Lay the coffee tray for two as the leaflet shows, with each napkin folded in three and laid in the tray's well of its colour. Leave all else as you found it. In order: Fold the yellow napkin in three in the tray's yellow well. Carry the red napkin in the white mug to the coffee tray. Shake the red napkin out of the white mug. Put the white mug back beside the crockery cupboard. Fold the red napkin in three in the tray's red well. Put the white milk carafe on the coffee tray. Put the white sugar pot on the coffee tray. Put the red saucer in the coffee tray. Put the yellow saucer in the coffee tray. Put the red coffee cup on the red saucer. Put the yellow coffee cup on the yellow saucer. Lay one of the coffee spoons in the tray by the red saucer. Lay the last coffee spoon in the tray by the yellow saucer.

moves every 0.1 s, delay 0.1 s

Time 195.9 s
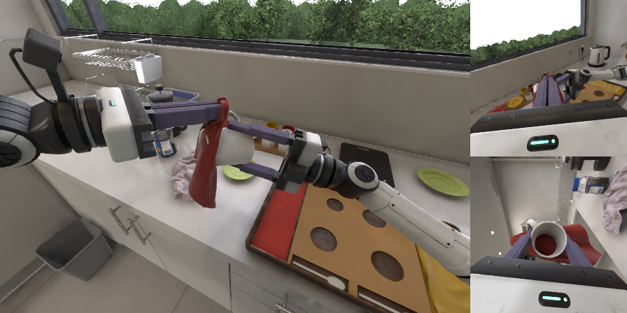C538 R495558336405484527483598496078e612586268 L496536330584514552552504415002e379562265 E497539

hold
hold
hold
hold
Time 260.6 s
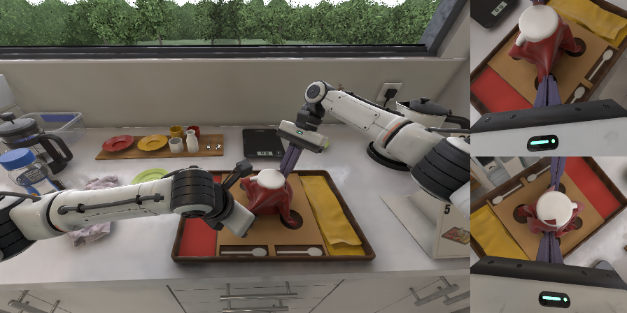C539 R535605347468589468430500571002e584548299 L509613321536585538572500431002e410565287 E497539

R502512501 L498501500
R503513502 L498501500
R503514502
R503515502 L499501499
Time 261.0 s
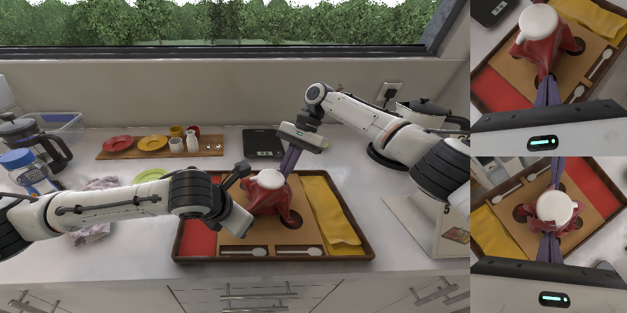C539 R535606347467589467430500571002e584549299 L509613321536585538572500431002e410565287 E497539

R503516502
R503516502 L498502500
hold
hold
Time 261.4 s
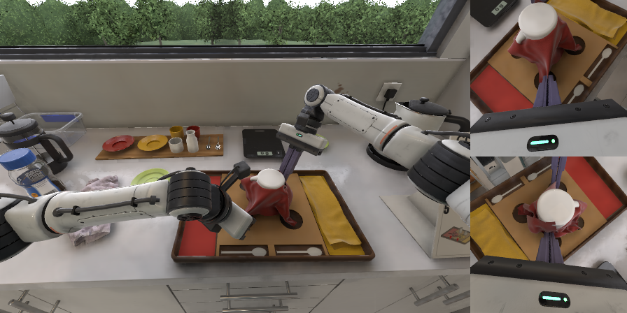C539 R535607347467589467429500571002e584549299 L508613321536585538572500431002e409566287 E497539

hold
hold
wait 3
R503513503 L498502500
L497502499
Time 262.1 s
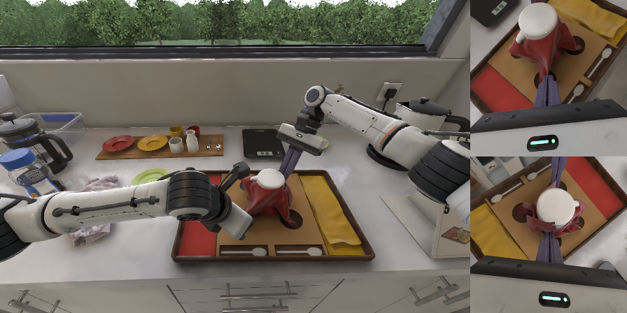C539 R535607348467589467429500571002e584549299 L508613320536585538572500431002e409565287 E497539

L497502499
L497503499
R503512504 L496504498
L495504498
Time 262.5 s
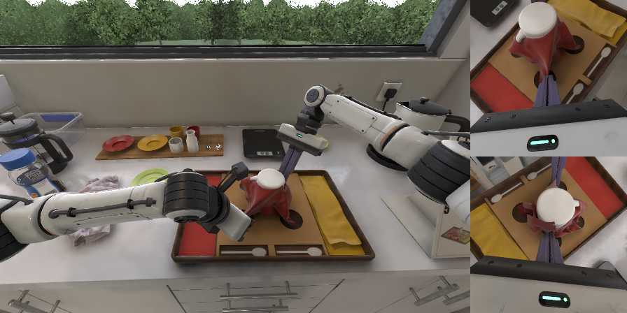C539 R535607348467589467429500571002e583549299 L507613320536585539572500431002e408566286 E497539

L495504498
R503512503 L496504498
L495505497
R503512504
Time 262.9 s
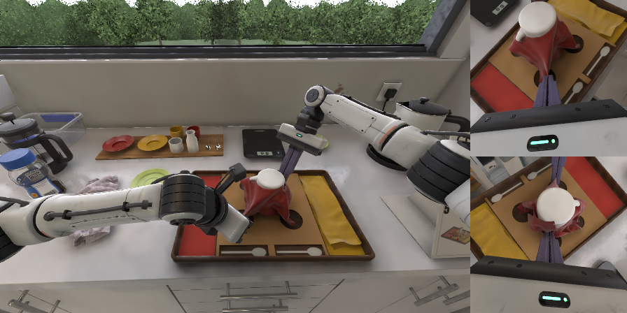C539 R535607348467589467429500571002e583549299 L507612319537584539572500431002e407566286 E497539

L495506498
hold
hold
L495506498
R504512504 L494507497
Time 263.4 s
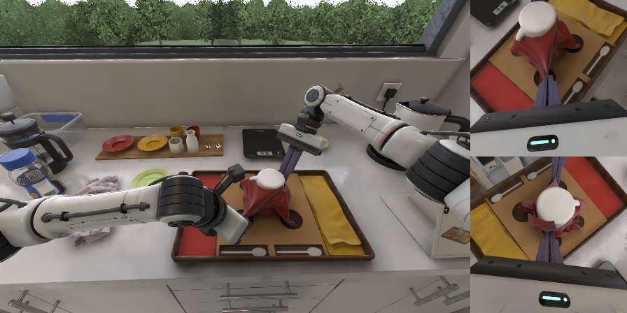C539 R535608348467589467429501571002e583549299 L507612319537584539572500431002e406566286 E497539

L494507496
R504513504 L493508496
L493508496
R504513504 L493509495
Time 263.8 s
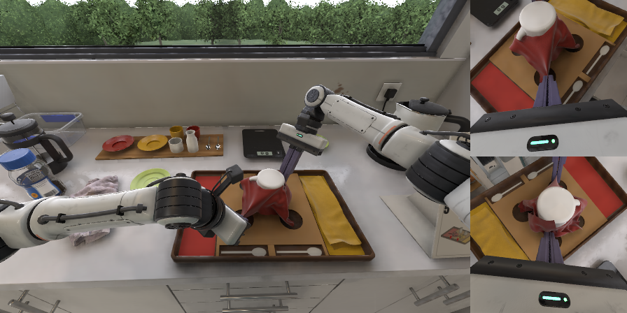C539 R536608348467588467429500571002e583549299 L506612318538584540572500431002e406566285 E497539

R504514505 L493509495
L493510494
R505514505 L492510494
L492510494
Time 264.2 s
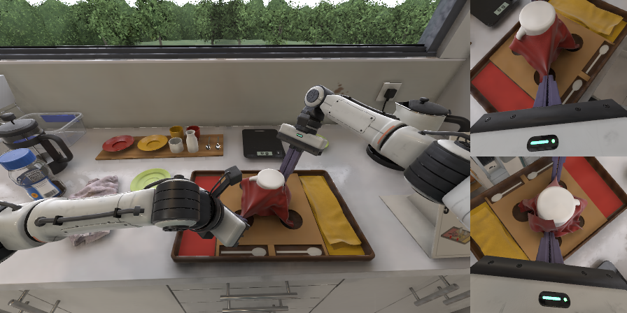C539 R536608348467588466429500571002e582550300 L506612318538583540572501431002e405566285 E497539

L492511494
L492511495
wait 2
R504513505 L494509497
R504511504 L496508498
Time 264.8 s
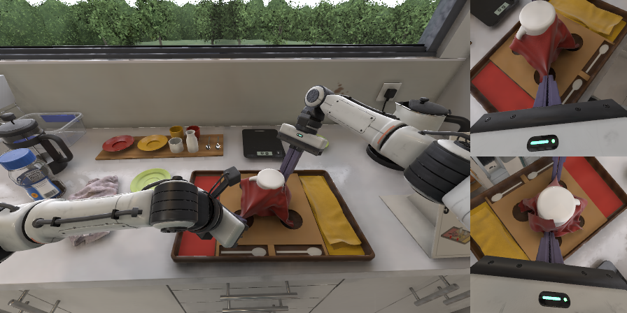C539 R536608348467588466429500571002e582549300 L505612318538583540572501431002e405566285 E497539

R504510504 L497507500
R503509504 L498506501
R502508503 L499504501
R502507503 L500503502
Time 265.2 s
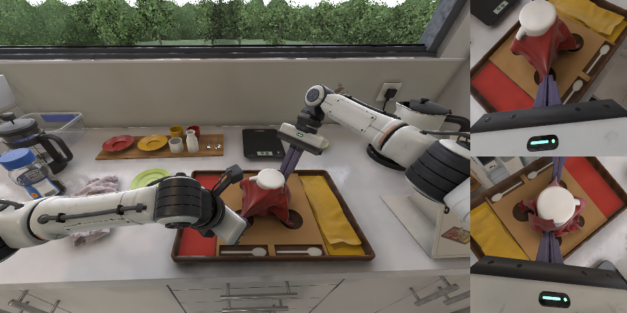C539 R536607348468589467429501571002e583549299 L506612318537584539572500431002e406566285 E497539

hold
hold
hold
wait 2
R502507503e502506500 L498501501e502502503
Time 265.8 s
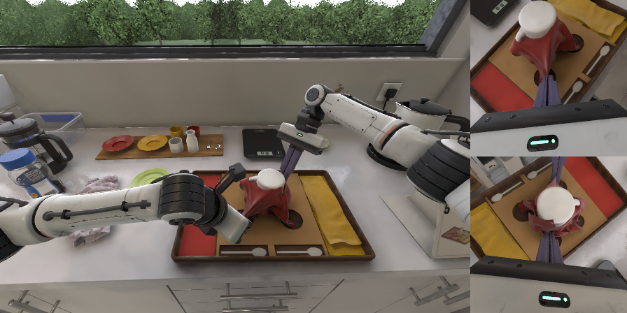C539 R536607348468589467429501571002e583549299 L507612318536585539572500431002e407566286 E497539

L499498503498500502500
R502506502 L501492505497501502500
R502505502 L502487507497502502500
L503485507498502502500
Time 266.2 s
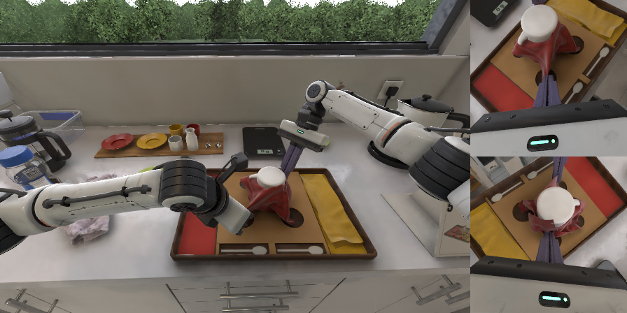C539 R535603350469589467429501570002e584546302 L506605322535587536572500431002e409560289 E497539

R501505502 L504483508498501502500
L505482508498501502500
L506482508498501502500
L506483508498501503500
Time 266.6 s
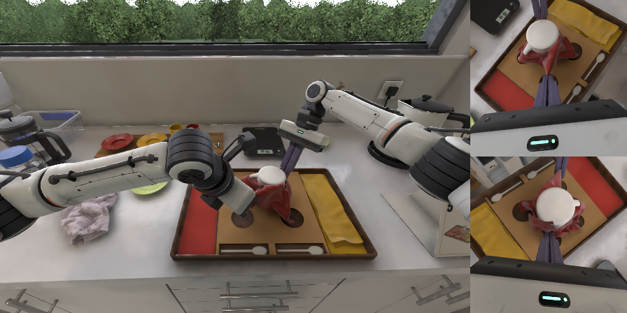C539 R535603350469589467429501570002e584546302 L508597325532589533571500430002e413554292 E497539

R501504501 L506483508498500503500
L507484508498500502500
L507485507497500502500
L507484507497500502500
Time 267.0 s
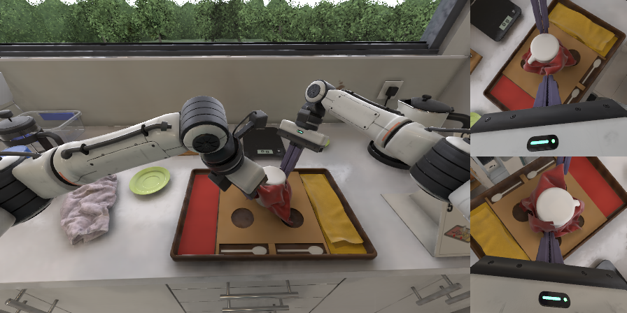C539 R535603350469589468429501570002e584546302 L511589328529591529571500429002e420549296 E497539

L508484508498500502500
L508487509498500502500
L509489510498500503500
L511493511497500503500
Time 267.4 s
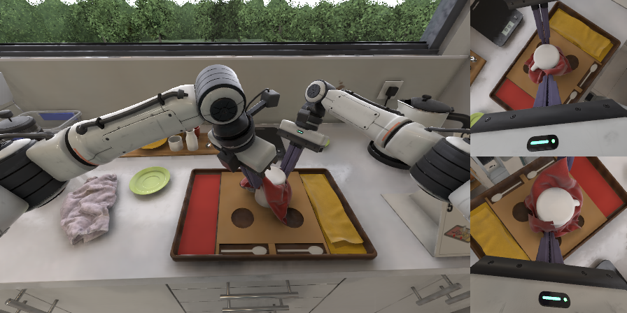C539 R535603350469589468429501570002e584546302 L515583332525593526571500429002e427543298 E497539

L513495512497500503500
L513498513497500503500
L513500513498500503500
L513503513498500502500
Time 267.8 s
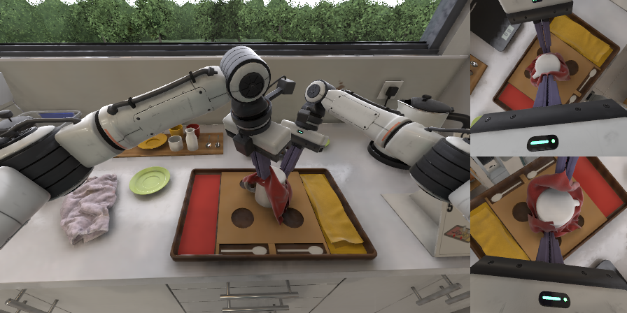C539 R535603350469589468429501570002e584546302 L520582337521596521571500429002e438539299 E497539

L512506513499499502500
L511509512
L510510511500500501500
R501504501 L507509508
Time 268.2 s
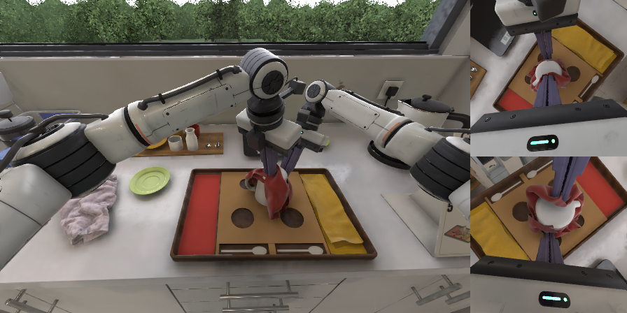C539 R535603351469590468429501570002e584546302 L525585342518596519571500430002e446539299 E497539

L505506506
L503506504
hold
hold
hold
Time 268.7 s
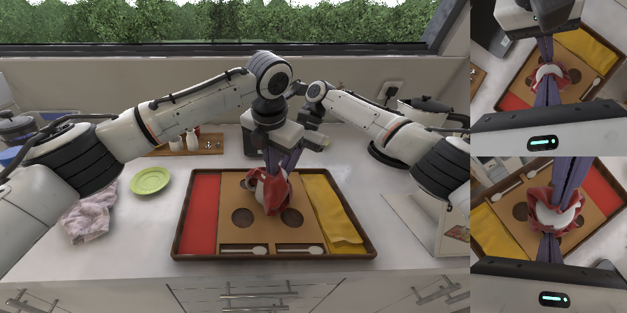C539 R535603351469590468429501570002e584546302 L526585343518596519571501430002e447539299 E497539

hold
L501505500
L500505499
L498504497
L496503495
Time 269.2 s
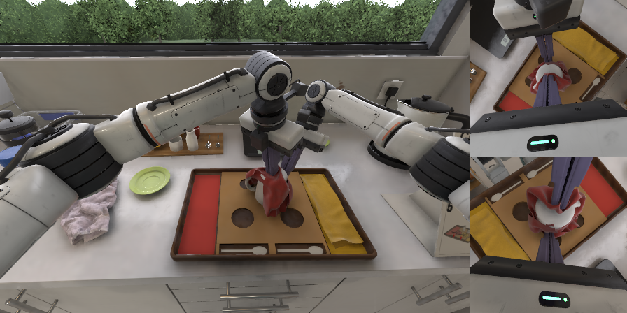C539 R535603351469589468429501570002e584546302 L525586342518596519571501430002e446539299 E497539

L494501493500500499500
L492500491500500498500
L491500491500500498500
L490500490501500498500e482501500
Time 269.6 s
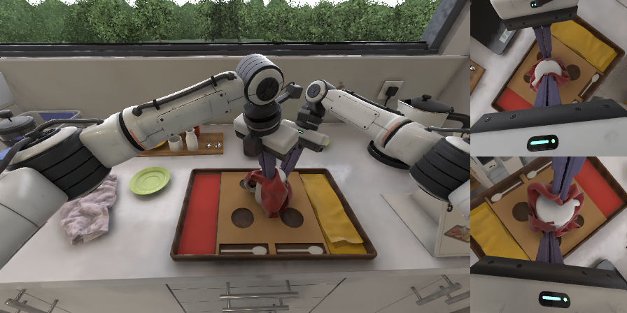C539 R535603351469589468429501570002e584546302 L522586339520596520571500430002e440541299 E497539

L488500488501500498500
L486500487502500498500
L487502488502500498500
L489505489502500498500
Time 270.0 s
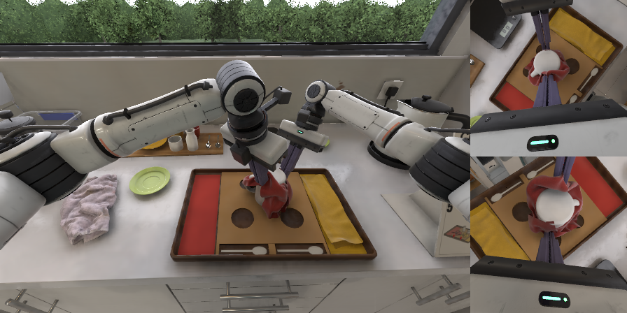C539 R536605348468589468430501571002e584548299 L517588331524594524570500429002e430545297 E497539

L491509490501500498500
L492512491502500498500
L492514493502501498500
L492515493502500497500
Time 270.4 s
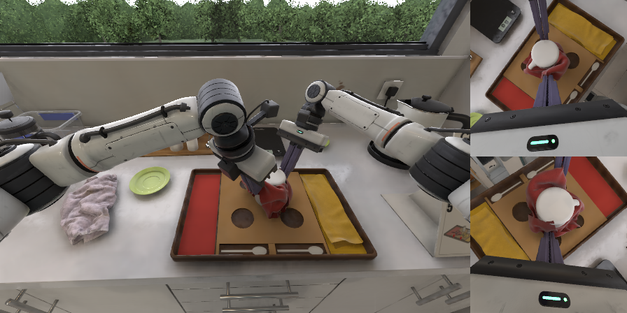C539 R536605348468589468430501571002e584548299 L513592326527592527570500429002e423550295 E497539

L492516493502500497500
L492516493502500498500
L493517493502500498500
L494517494502500497500
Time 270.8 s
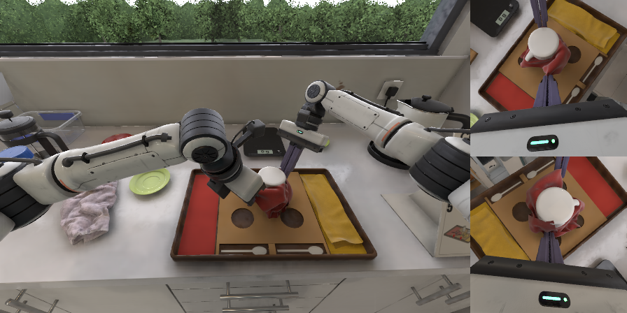C539 R536605348468589468430501571002e584548299 L510599323531590530570500429002e416555292 E497539

L495517496502500497500
L497516498502500498500
L498513499502500499500
L499508499501500499500
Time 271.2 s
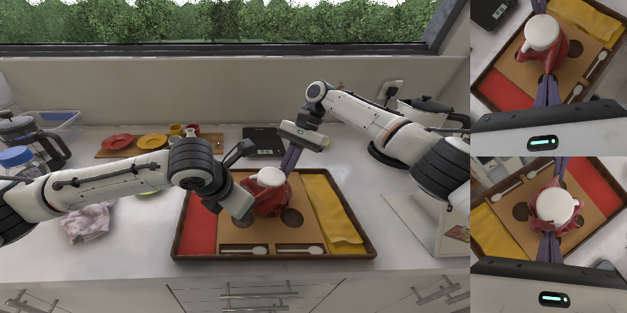C539 R536605348468589468430501571002e584548299 L508605322534588533570500429002e411560289 E497539

hold
hold
L500501501
hold
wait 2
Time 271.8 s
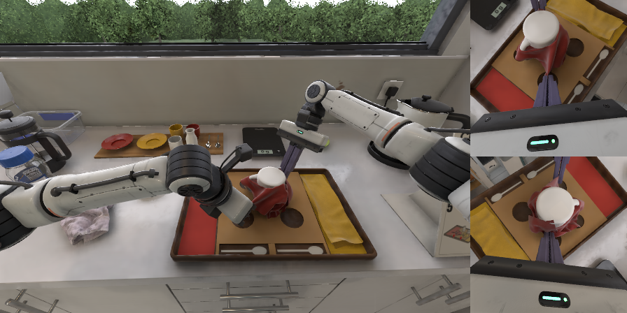C539 R536605348468589468430501571002e584548299 L508606322534588533570500429002e411561289 E497539

L500501500
L500500499
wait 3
L500501501500500500540
L500501501500500500540
L500501500500500500540
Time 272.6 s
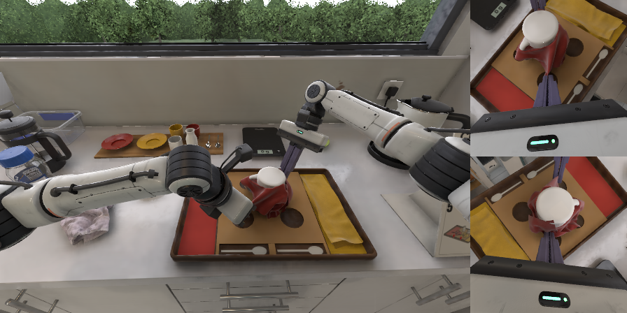C539 R536605348468589468430501571002e584548299 L508606321534588533570500429002e411561289 E497539

L500500500500500500540
L500500500500500500532
hold
hold
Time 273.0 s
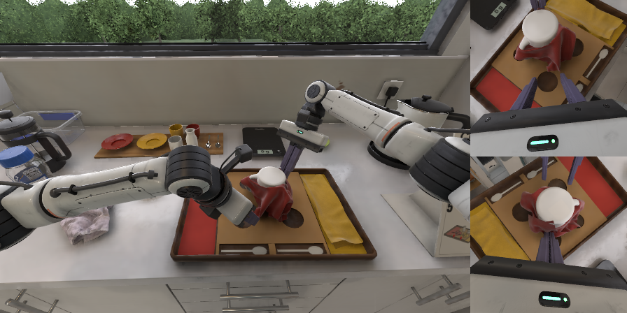C539 R536605348469589468430501571002e584548299 L508606321534588534570500429064e411561289 E497539

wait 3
L501498501
L501496501
L501492502
L502489502
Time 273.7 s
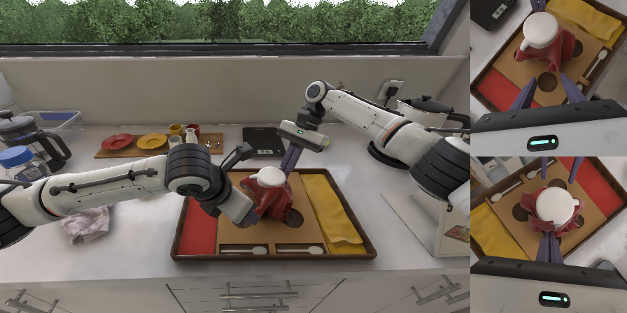C539 R536605348469589468430501571002e584548299 L508604321534588534570500429064e411560289 E497539

L502487502
L501487503
L501491502500501500500
L501495502
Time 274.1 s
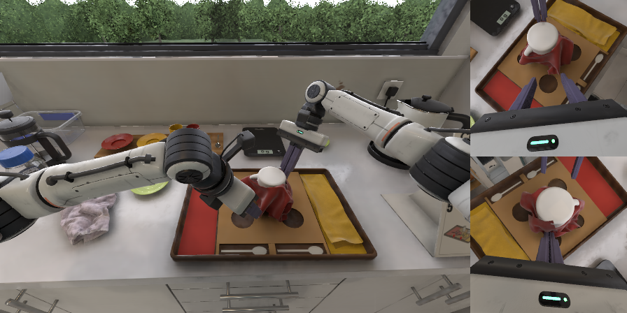C539 R536605348469589468430501571002e584548299 L509599322535588533570500428064e412557290 E497539

L501497501
hold
hold
L500501501
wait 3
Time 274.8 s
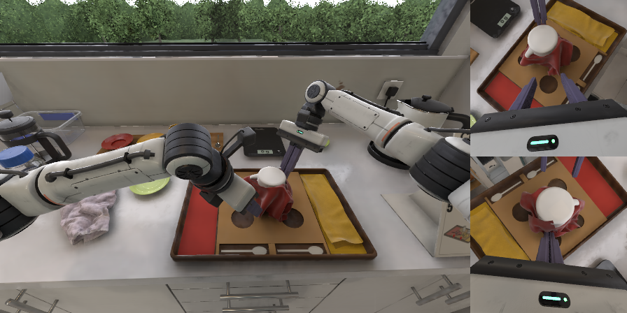C539 R536605348469589468430501571002e584548299 L509598322535588533570500428064e412557290 E497539

hold
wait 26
L501500500500498501500
L503500500500496501500e506495503
L506499501499494500500
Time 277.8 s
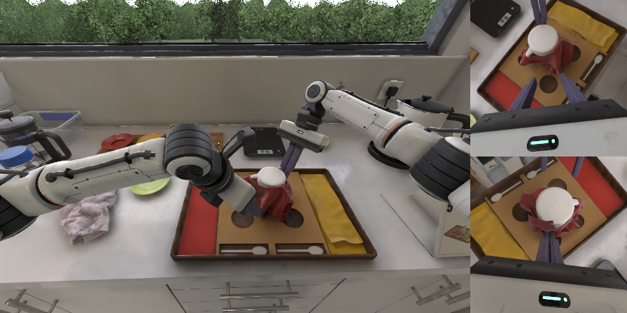C539 R536605348469589468430501571002e584548299 L509598322533588534571500430064e414556291 E497539

L508498501499491500500
L509499500499489501500
L509499500499488501500
L509498500499488501500
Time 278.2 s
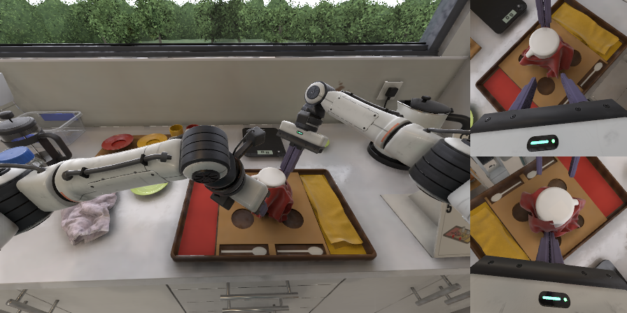C539 R536606348469589468430501571002e584548299 L512598322528589537580500441064e421556294 E497539

L509498499499488501500
L509498499499488501500
L509498499499488500500
L509499500499488500500
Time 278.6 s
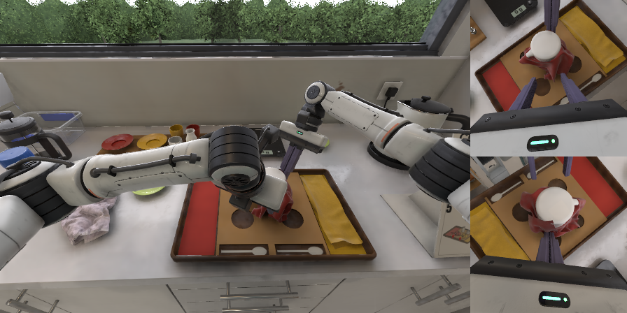C539 R536606348469589468430501571002e584548299 L516597322519589540590500456064e431555296 E497539

L509499500499489501500
L509500501499490501500
L507502502500491501500
L505505503500494500500
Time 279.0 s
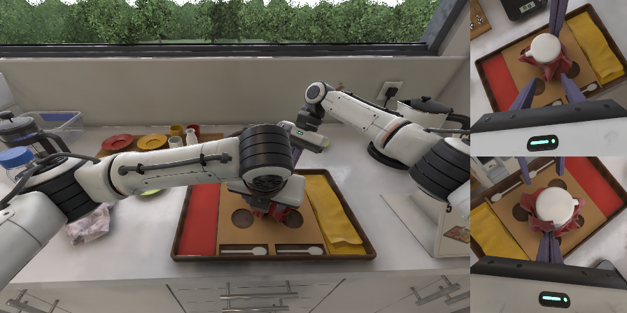C539 R536606348469589468430501571002e584548299 L520597322512590542596500472064e439554296 E497539

L504507504
L502508505
L502509506
L502509506
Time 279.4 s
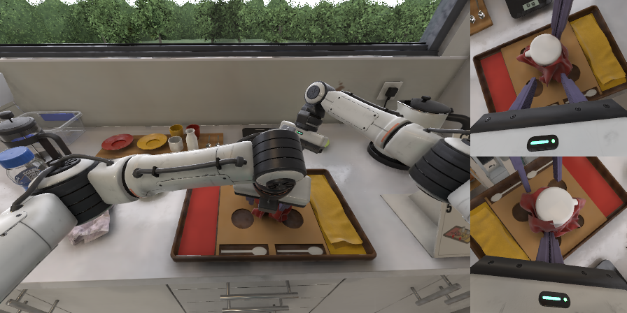C539 R536606348469589468430501571002e584548299 L521600323510590542597500475064e441555296 E497539

L501509506
L501508505
L501508505
L501506504
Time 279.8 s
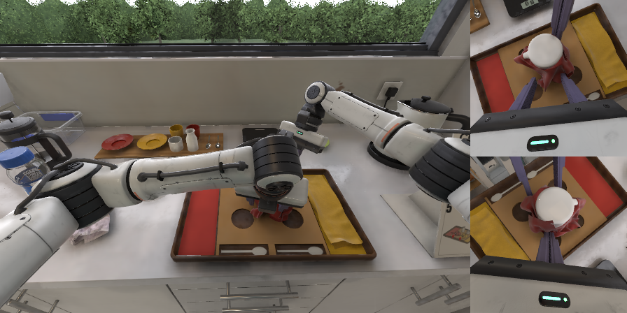C539 R536606348469589468430501571002e584548299 L522603326510590542597500475064e440557296 E497539

L501504503
hold
hold
L501501500
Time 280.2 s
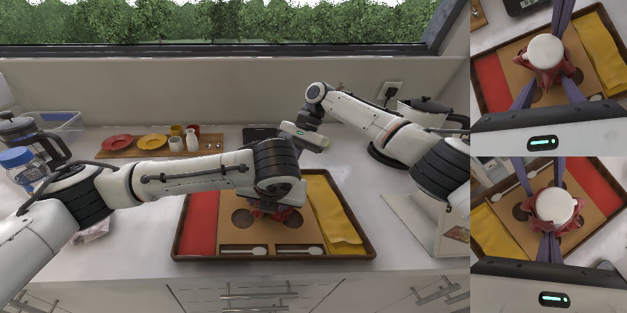C539 R536606348468589468430501571002e584548299 L522605326510590542597500475064e441557296 E497539

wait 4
L500500501500500500460
L500500501500500500460
L500500501500500500460
hold
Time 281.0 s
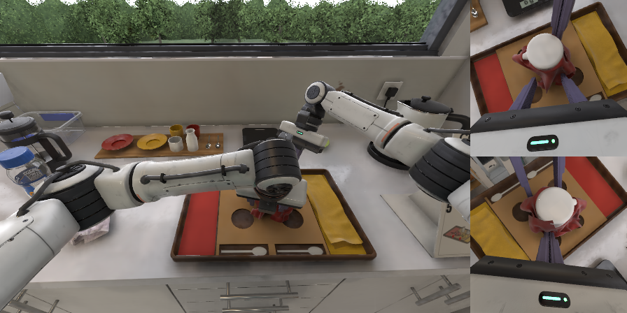C539 R536606348468589468430501571002e584548299 L522605326511590542597500475064e441557296 E497539

hold
L500501500500500500460
L500501500500500500490
L500501500500500500490
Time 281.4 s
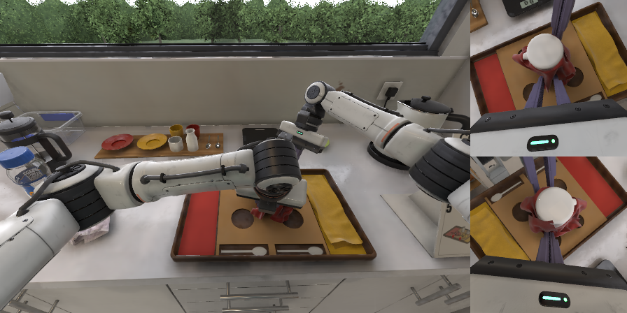C539 R536606348468589468430501571002e584548299 L522605326511590542597500475024e441557296 E497539

L500500501499500500491
L500500501499500500493
L500500501500500500493
L501501500500500501495
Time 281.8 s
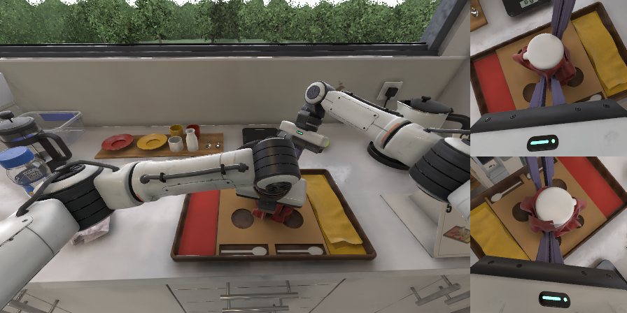C539 R536606348468589468430501571002e584548299 L522605326511590542597500475003e440557296 E497539

hold
L500500500500500500500
hold
hold
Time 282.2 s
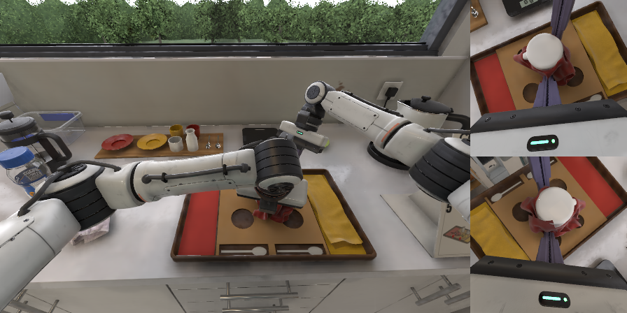C539 R536606348468589468430501571002e584548299 L522605326510590542597501475002e441557296 E497539

L501501501
Le499497501
hold
hold
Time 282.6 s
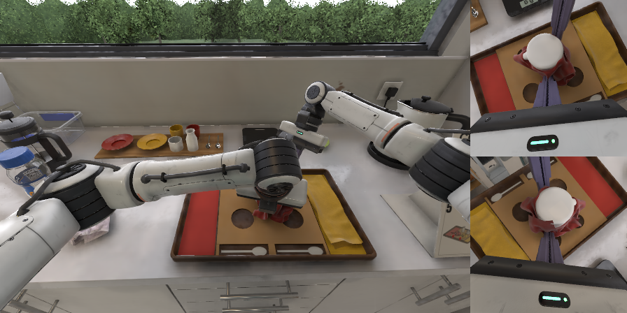C539 R536606348468589468430501571002e584549299 L522605326510590542597500475002e441557296 E497539

hold
hold
L500503501
L500505500
R501505501 L500506500
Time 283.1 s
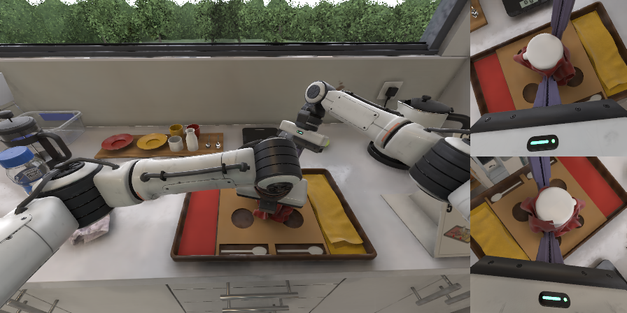C539 R536605348468589468430501571002e584548299 L522605326510590542597501475002e441557296 E497539

L500506500
L500506500
R502505501 L500506500
L500507500
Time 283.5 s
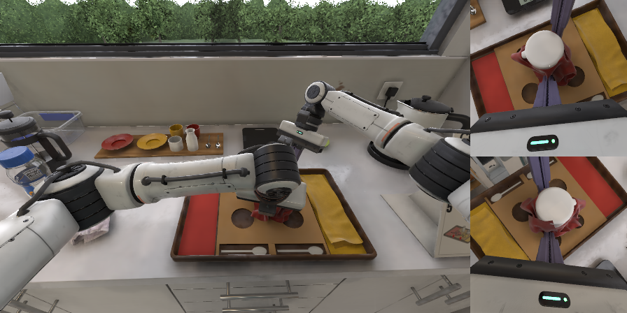C539 R536605348468589468430501571002e584548299 L522607326510590542597501475002e440558296 E497539

L500507499
R502506501 L500508499
L501509498
L501510498
